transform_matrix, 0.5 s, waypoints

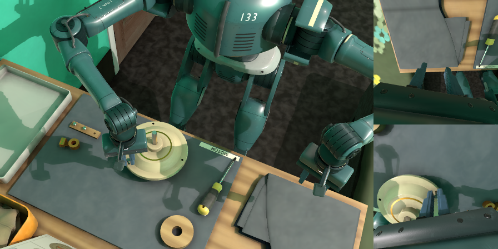R 495 -111 90, 0 1 -100, 57 -82 -1, 10. L 401 363 191, 0 0 -100, -26 -97 0, 40. Base. Camera 938 228 1104, -51 -20 -83, -42 91 4
right matrix: 0.824 0.566 -0.004 0.495 0.566 -0.824 0.005 -0.111 -0.001 -0.007 -1.000 0.090; gripper: 0.010
left matrix: 0.966 -0.257 -0.002 0.401 -0.257 -0.966 -0.003 0.363 -0.001 0.003 -1.000 0.191; gripper: 0.040
base: 0.000 0.000 0.000

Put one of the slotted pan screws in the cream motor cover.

right matrix: 0.824 0.566 -0.004 0.495 0.566 -0.824 0.006 -0.111 0.000 -0.007 -1.000 0.078; gripper: 0.000
left matrix: 0.967 -0.255 0.000 0.401 -0.255 -0.967 0.000 0.363 0.000 0.000 -1.000 0.190
